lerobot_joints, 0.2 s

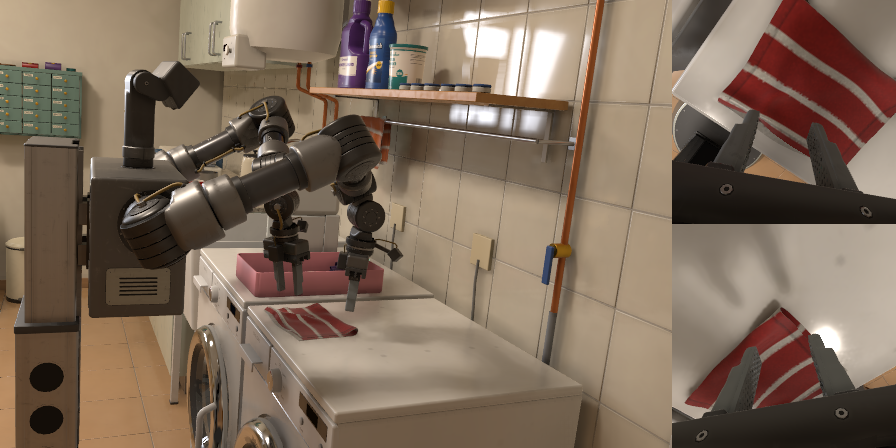R joints 119 6 -122 93 -60 32 20, 523 -86 926, -8 0 -100, -42 -91 4, 47. L joints 122 2 -109 123 -62 10 59, 410 33 929, 16 0 -99, 49 -87 8, 47. Torso joints 637. Base. Camera -46 -1429 1375, 35 92 -18, 94 -34 8
{"right_j1.pos": 119.2, "right_j2.pos": 6.4, "right_j3.pos": -122.4, "right_j4.pos": 93.3, "right_j5.pos": -60.0, "right_j6.pos": 32.1, "right_j7.pos": 20.4, "right_grip.pos": 43, "left_j1.pos": 122.4, "left_j2.pos": 2.0, "left_j3.pos": -109.0, "left_j4.pos": 123.0, "left_j5.pos": -62.2, "left_j6.pos": 10.1, "left_j7.pos": 59.5, "left_grip.pos": 43, "t1.pos": 636.7, "forward.pos": 0.0, "left.pos": 0.0, "turn_left.pos": 0.0}

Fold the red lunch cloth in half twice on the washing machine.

{"right_j1.pos": 119.5, "right_j2.pos": 4.2, "right_j3.pos": -124.5, "right_j4.pos": 89.2, "right_j5.pos": -59.0, "right_j6.pos": 35.8, "right_j7.pos": 9.2, "right_grip.pos": 43, "left_j1.pos": 122.8, "left_j2.pos": -1.3, "left_j3.pos": -108.6, "left_j4.pos": 120.5, "left_j5.pos": -62.3, "left_j6.pos": 9.8, "left_j7.pos": 51.3, "left_grip.pos": 43, "t1.pos": 636.6, "forward.pos": 0.0, "left.pos": 0.0, "turn_left.pos": 0.0}
